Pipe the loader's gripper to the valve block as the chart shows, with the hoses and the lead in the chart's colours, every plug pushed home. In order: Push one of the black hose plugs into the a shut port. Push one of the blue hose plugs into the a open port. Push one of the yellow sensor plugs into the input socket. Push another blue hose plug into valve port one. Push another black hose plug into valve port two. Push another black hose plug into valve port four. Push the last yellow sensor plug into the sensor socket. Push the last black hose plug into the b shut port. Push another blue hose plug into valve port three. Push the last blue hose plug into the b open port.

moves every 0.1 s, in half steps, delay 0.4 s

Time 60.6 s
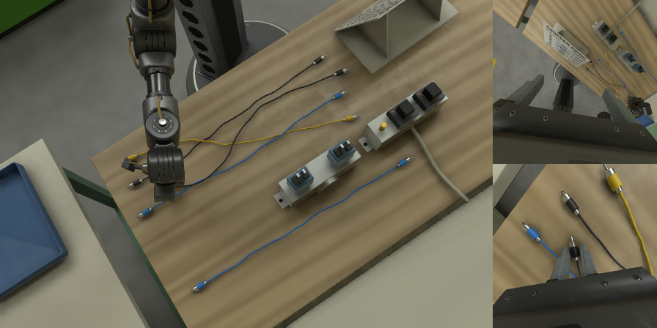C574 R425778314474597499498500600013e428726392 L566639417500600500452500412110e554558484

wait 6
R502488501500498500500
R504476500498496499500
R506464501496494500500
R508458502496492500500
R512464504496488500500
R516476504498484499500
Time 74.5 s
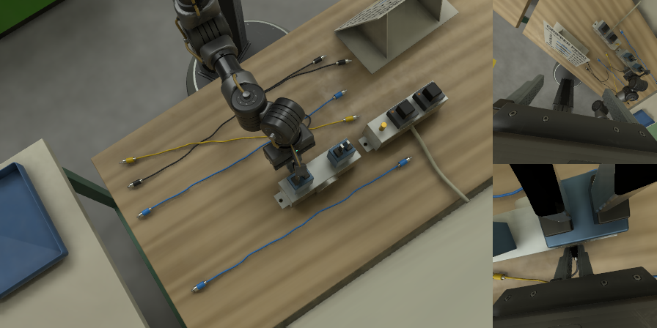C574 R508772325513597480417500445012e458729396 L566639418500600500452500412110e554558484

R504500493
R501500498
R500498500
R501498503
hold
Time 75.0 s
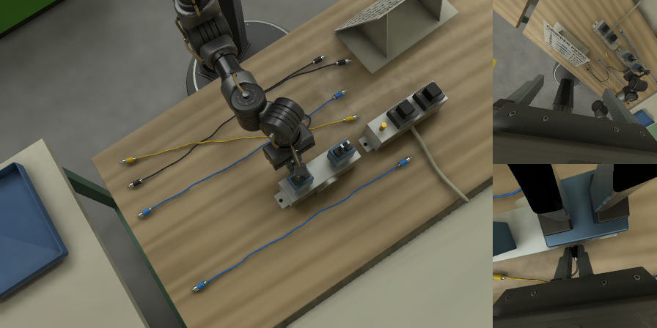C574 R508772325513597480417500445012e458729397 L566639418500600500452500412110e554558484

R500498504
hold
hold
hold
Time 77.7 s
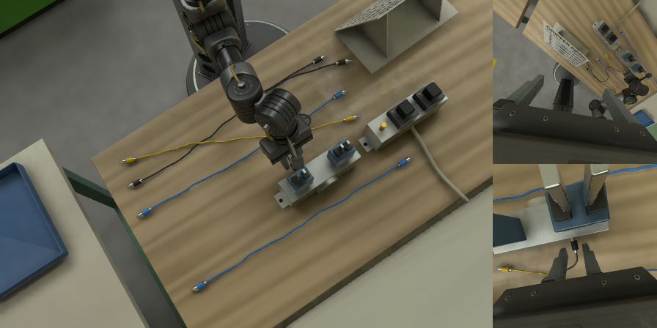C574 R507766326515596478417500444028e461729402 L566639417500600500452500412110e554558484

R454480497500516500500
R442476495500522500497
R437482491500526500500
R436490485500530500507
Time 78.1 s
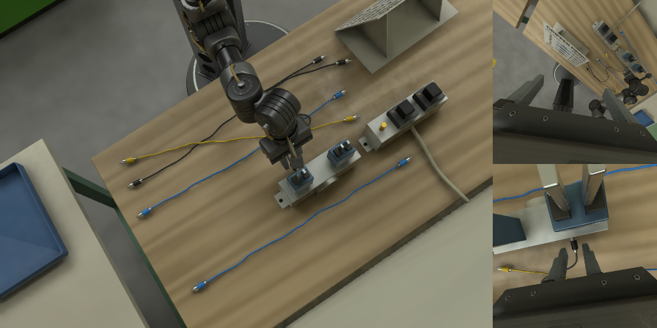C574 R506765326515596477416500445032e461729402 L567639417500600500452500412110e554558484

R435496483500532500500
R437500482500532500500
R437502482499532502500
R436502481499532502500
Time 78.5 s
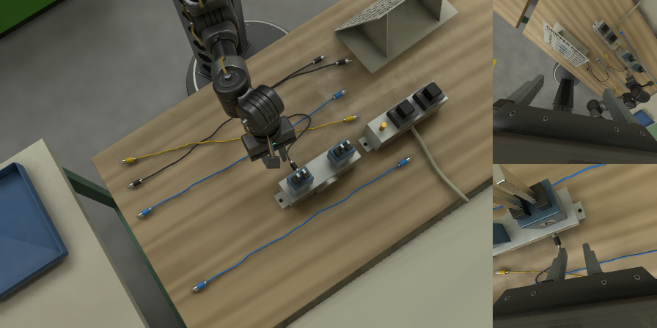C574 R495761325512596476409500459030e461729406 L566639417500600500452500412110e554558484

R438502480500532500500
R441502479500532500500
R442500477500532500500
R442500477500532500500
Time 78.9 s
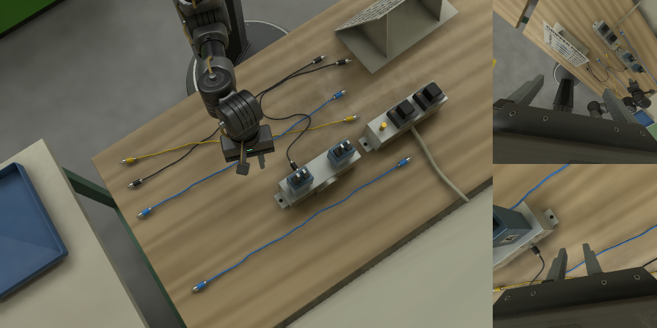C574 R480761321505596473401500484030e455730405 L567639417500600500452500412110e554558484

R440500477500532500500e482500482
R439500478501532503500
R441500479501532503500
R441500479500532500500
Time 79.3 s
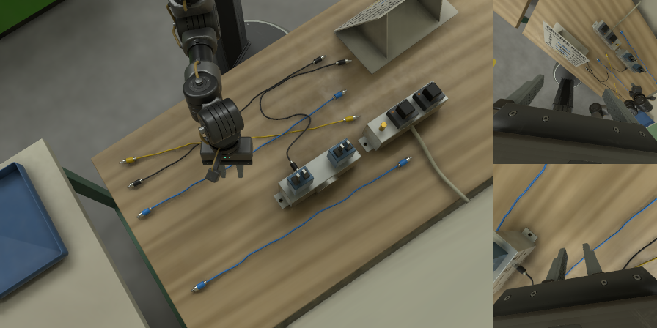C574 R469761317499596473400501504030e451730403 L566639417500600500452500412110e554558484

R442502482498534499500
R443504485500536500500
R440504485500538500500
R444504483500536500500
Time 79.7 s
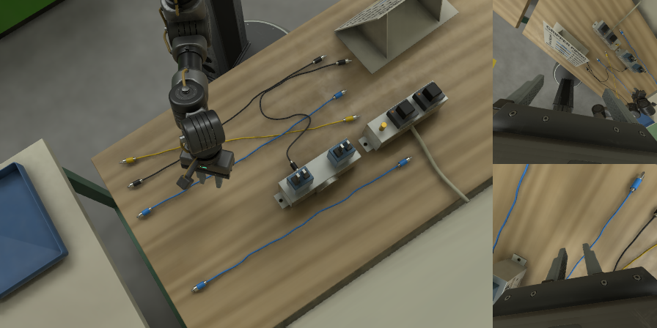C574 R456761313492596475404500528030e446730399 L566639417500600500452500412110e554558484

R444508483499536502500
R442508482499536502500
R444508483500532500500
R446510482500528500500
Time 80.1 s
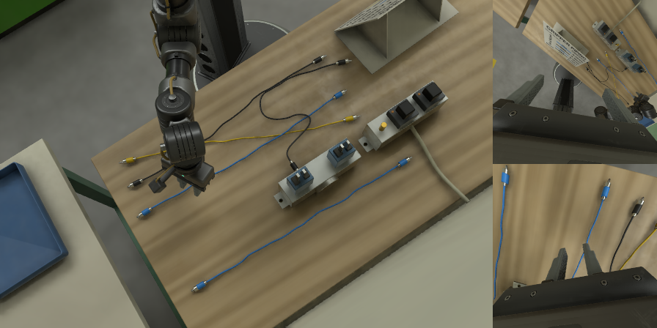C574 R444762309487596477414501552030e441729396 L567639417500600500452500412110e554558484

R446512479500526500500
R445514477500522500500
R448522474500516500500
R454532477499512502500
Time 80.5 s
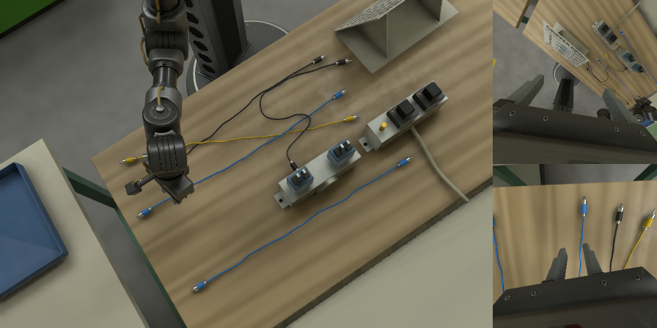C574 R432764305481596481430500572030e435728391 L566639417500600500452500412110e554558484

R463530484499506502500
R474524489500504500500
R487512495
hold
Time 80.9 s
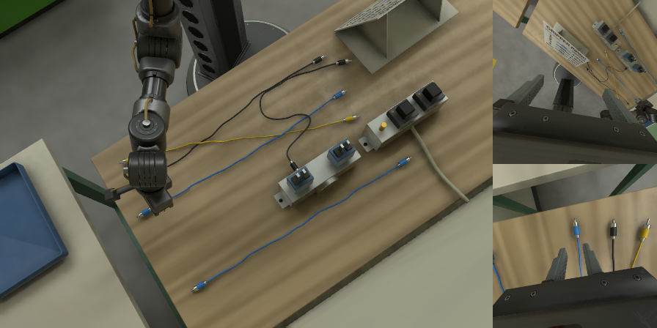C574 R419768300478596485444500583030e430725385 L566639417500600500452500412110e554558484

R499500502
hold
hold
R500504500
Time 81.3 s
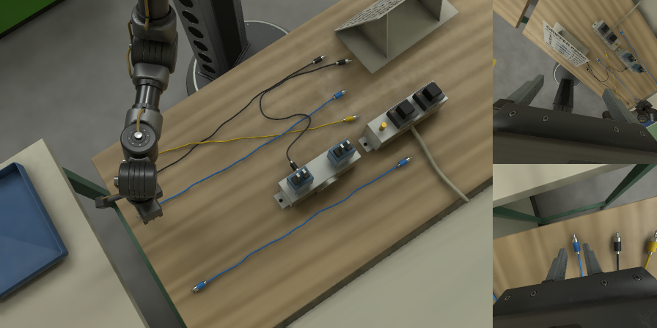C574 R414772298478596486446500584030e429725383 L566639417500600500452500412110e554558484

R499510502
R499512502
R499512502
R499510502
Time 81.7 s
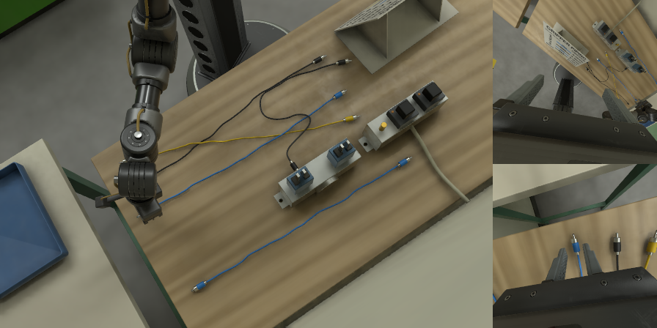C574 R414773298478596486446500584030e429725383 L566639417500600500452500412110e554558484

R497510501501498498500
R497512501
R499512502
R499510502
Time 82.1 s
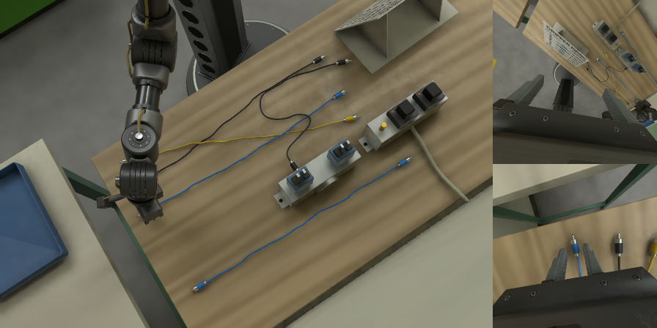C574 R414775298478596486446500584030e429725384 L566639417500600500452500412110e554558484

R500506500
hold
R503502499
hold
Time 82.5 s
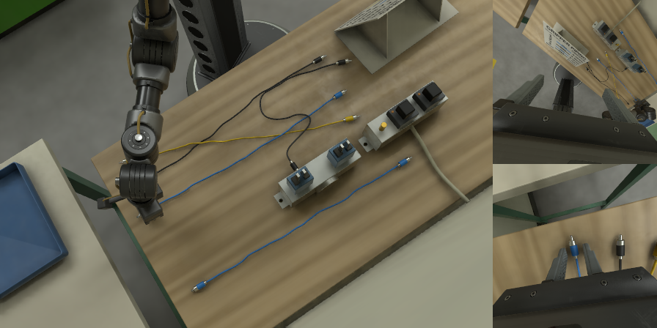C574 R414778298479597486445500584030e429725384 L566639417500600500452500412110e554558484

R500502500
hold
hold
R500502500500500500470
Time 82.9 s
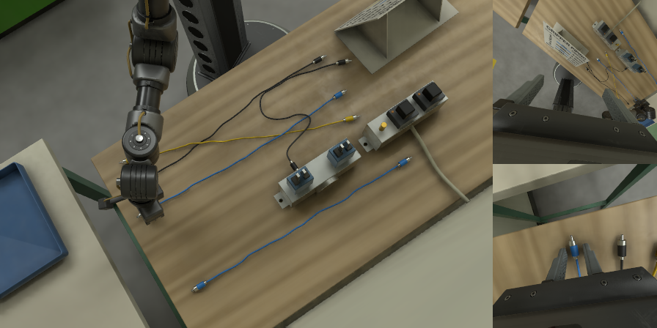C574 R414778298479597486445500584030e429725384 L567639417500600500452500412110e554558484

hold
hold
hold
hold
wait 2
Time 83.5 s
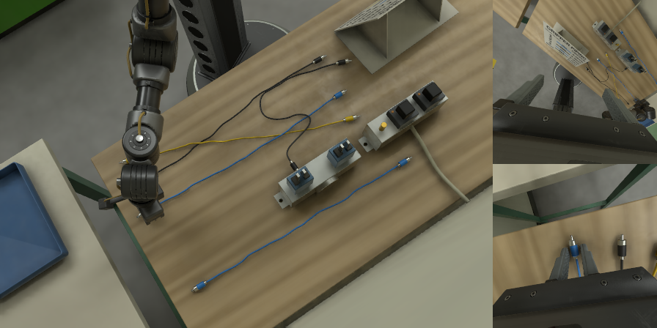C574 R414778298479597486445500584013e429725384 L566639417500600500452500412110e554558484

hold
hold
hold
hold
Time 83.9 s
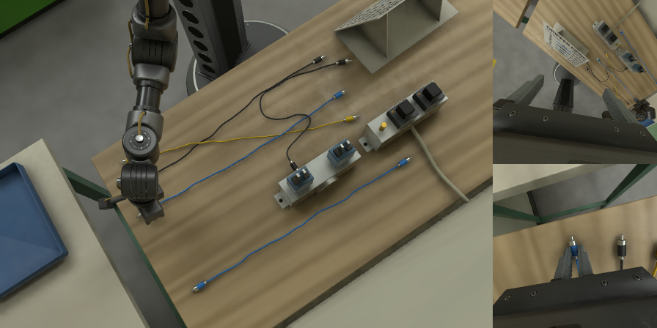C574 R414778298479597486445500584012e429725384 L566639417500600500452500412110e554558484

hold
hold
hold
R499490502
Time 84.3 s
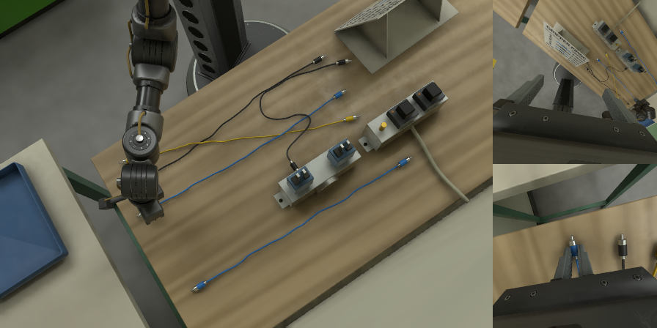C574 R414778298479597486445500584012e429725384 L566639417500600500452500412110e554558484

R499478502
R503466504500498500500
R509462505500496500500
R516466508500490500500
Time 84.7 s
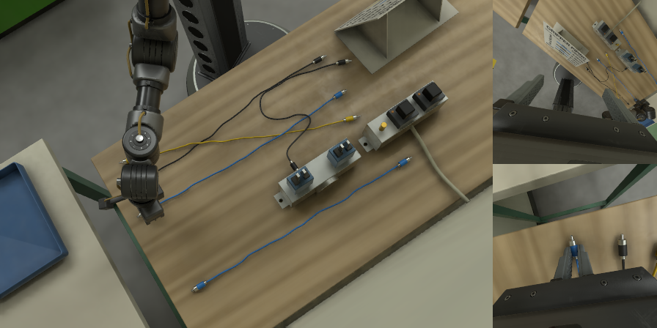C574 R414778298479597486445500584012e429725384 L566639417500600500452500412110e554558484

R525474513500486500500
R538478514500480500500
R549480518502474501500
R559482521500470500500
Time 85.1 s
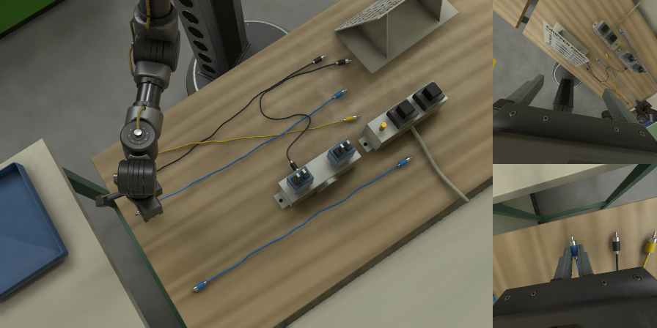C574 R415771299479597485443500582012e430725384 L566639417500600500452500412110e554558484

R565486526500466500500
R567488527500464500500
R566490529500466500500e539508529
R559496525500468500500
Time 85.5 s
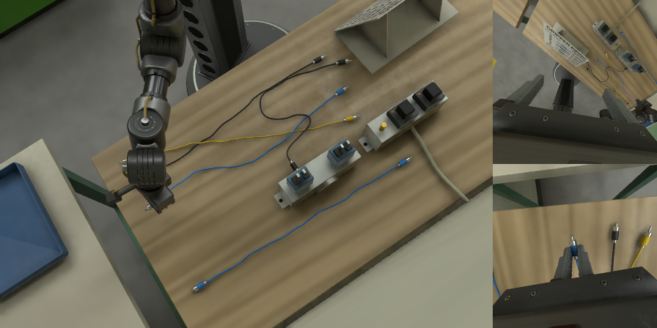C574 R424767302481597482431500572012e433727388 L566639417500600500452500412110e554558484

R554498523501470498500
R550500521501470498500
R548500520500470500500
R549502518500470500500
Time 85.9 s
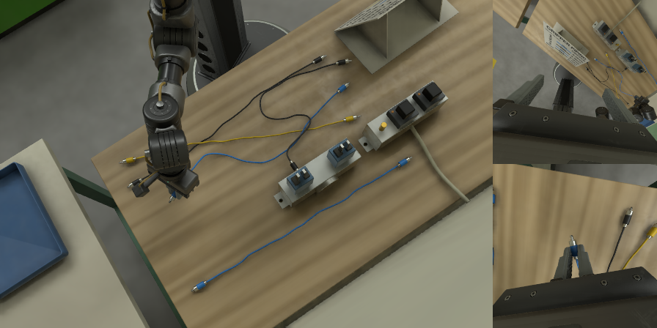C574 R439764309487596477413500550012e442729396 L567639417500600500452500412110e554558484

R549502518500472500500
R551504519500470500500
R549502518500470500500
R547504517501472498500
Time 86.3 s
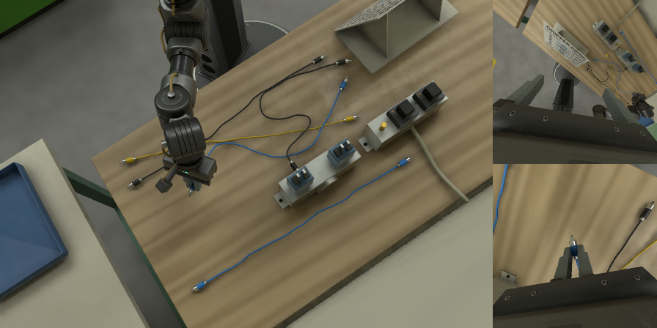C574 R448764312491596475405500532012e446730399 L566639417500600500452500412110e554558484

R547504517501472498500
R546504519500470500500
R546502519500470500500
R546502519500470500500
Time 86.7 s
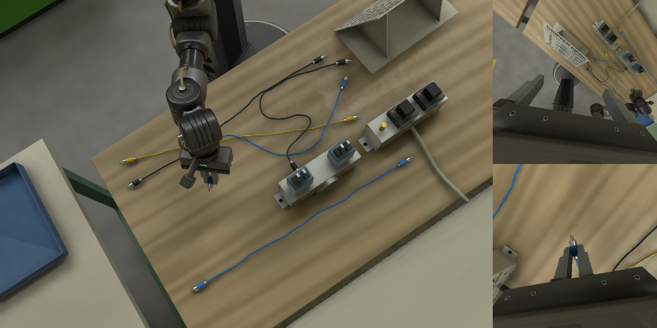C574 R459765316497597474401500511012e450730403 L566639417500600500452500412110e554558484

R548502520500470500500
R552506522500470500500
R560508523501470498500
R562512524501468498500
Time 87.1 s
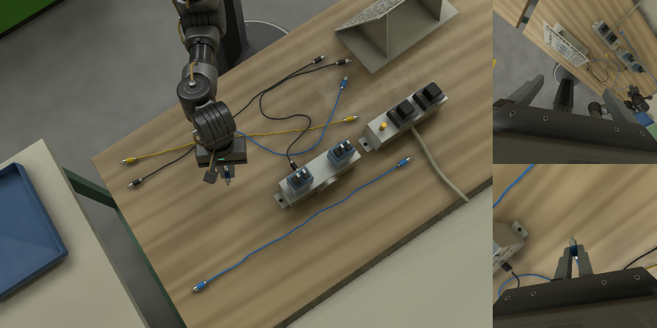C574 R468766320503597474401500490012e455730406 L566639417500600500452500412110e554558484

R563514523500468500500
R558516518500472500500
R554516509500474500500
R547512495501480498500
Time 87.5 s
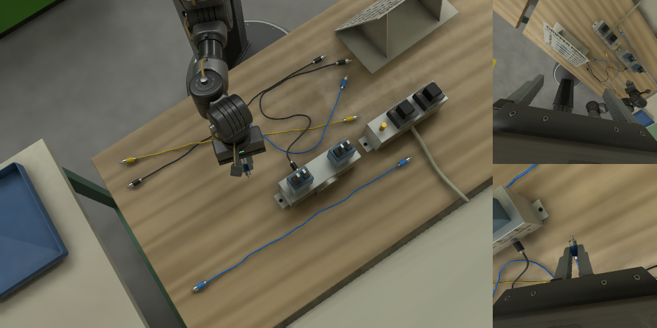C574 R480767324509597476405500467012e459730409 L566639417500600500452500412110e554558484

R540510487501484498500
R530506481
R517502479
R506500487
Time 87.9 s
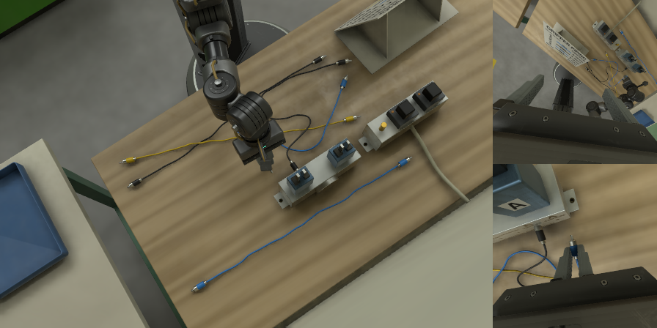C574 R492770327513597478414500449012e458730409 L566639417500600500452500412110e554558484

R502500496
hold
R500498500499500502500
hold
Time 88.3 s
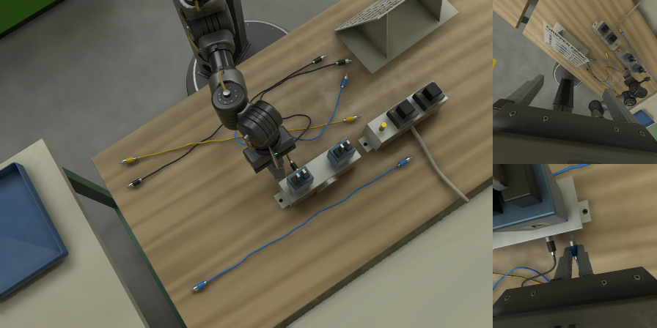C574 R497772323515597479417501445012e460729403 L567639417500600500452500412110e554558484

hold
hold
hold
hold
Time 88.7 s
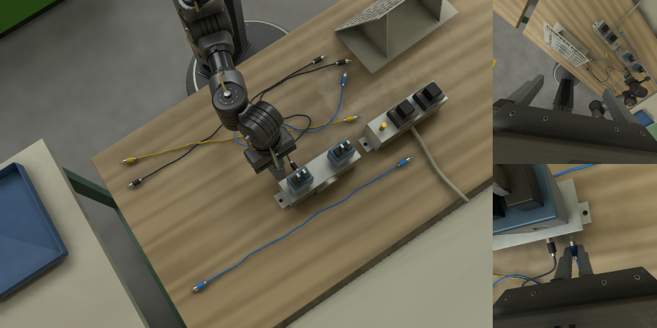C574 R498771323514597478417500445012e459729402 L566639417500600500452500412110e554558484

hold
hold
hold
hold
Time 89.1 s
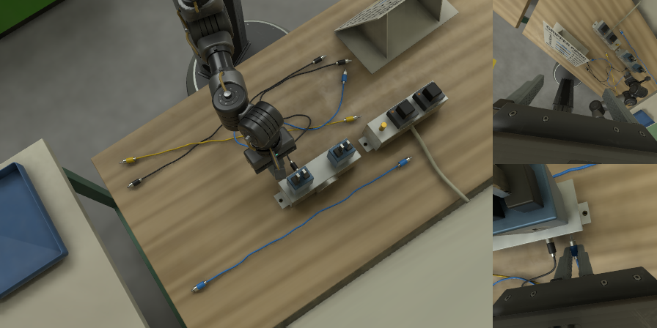C574 R497772323514597478417500445012e459729402 L566639417500600500452500412110e554558484

hold
hold
hold
R501502503
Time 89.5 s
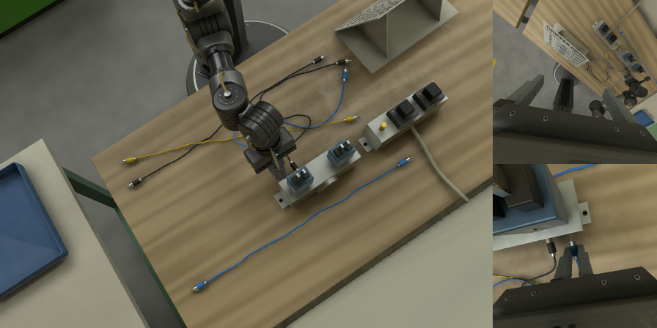C574 R497772323514597478417500445012e459729402 L566639417500600500452500412110e554558484

hold
R502500501
R503500499
R503500499
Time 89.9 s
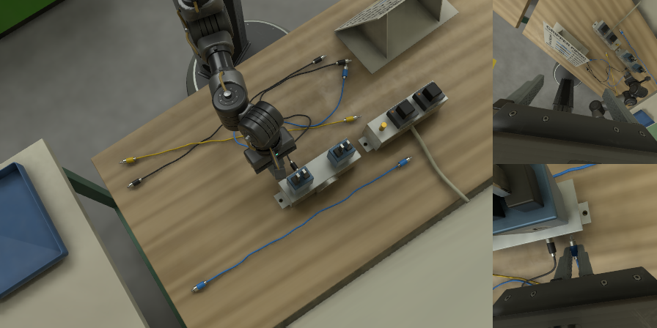C574 R497772323514597478417500445012e459729402 L566639417500600500452500412110e554558484

R504500497
R504500497
R502500496
R502500496
